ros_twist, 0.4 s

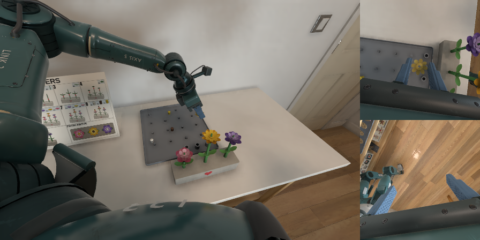R 230 -542 1149, 0 0 -100, 0 -100 0, 110. L 505 146 1006, 29 -36 -89, -81 -59 -2, 35. Base. Head 26 44. Camera 103 36 1358, 65 31 -70, 44 -90 0

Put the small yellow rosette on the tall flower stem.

right_twist: {linear: {x: 0.000, y: 0.000, z: 0.000}, angular: {x: 0.00, y: 0.00, z: 0.00}}
right_gripper: {position: 0.110}
left_twist: {linear: {x: -0.175, y: -0.122, z: 0.120}, angular: {x: 0.17, y: 0.23, z: 0.16}}
left_gripper: {position: 0.031}
cmd_vel: {linear: {x: 0.000, y: 0.000}, angular: {z: 0.000}}
head: {pan: 0.00, tilt: 0.00}
